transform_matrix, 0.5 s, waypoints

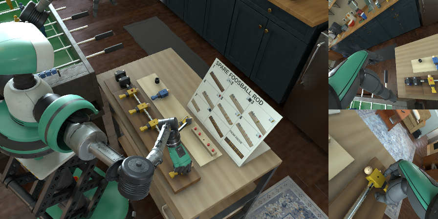R 282 -505 838, -11 9 -99, -24 -97 -6, 27, tips 15 18 124, 14 77 125, 7 44 74, -10 41 64, -21 38 58. L 508 64 1270, 0 0 -100, -100 0 0, 96, tips 15 12 123, 21 -106 124, 4 -106 125, -13 -107 122, -28 -104 102. Base. Camera -204 -790 1890, 51 39 -77, 60 -80 0
right matrix: 0.965 -0.237 -0.111 0.282 -0.228 -0.969 0.091 -0.505 -0.130 -0.062 -0.990 0.838; gripper: 0.027; thumb: 0.015 0.018 0.124; index: 0.014 0.077 0.125; middle: 0.007 0.044 0.074; ring: -0.010 0.041 0.064; little: -0.021 0.038 0.058
left matrix: 0.002 -1.000 0.004 0.508 -1.000 -0.002 -0.002 0.064 0.002 -0.004 -1.000 1.270; gripper: 0.096; thumb: 0.015 0.012 0.123; index: 0.021 -0.106 0.124; middle: 0.004 -0.106 0.125; ring: -0.013 -0.107 0.122; little: -0.028 -0.104 0.102
base: 0.000 0.000 0.000

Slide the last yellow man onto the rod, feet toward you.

right matrix: 0.939 -0.009 -0.343 0.336 0.048 -0.986 0.158 -0.365 -0.339 -0.165 -0.926 0.839; middle: 0.007 0.044 0.073; ring: -0.010 0.041 0.066; little: -0.021 0.039 0.060
left matrix: 0.002 -1.000 0.005 0.509 -1.000 -0.002 -0.002 0.065 0.002 -0.005 -1.000 1.270
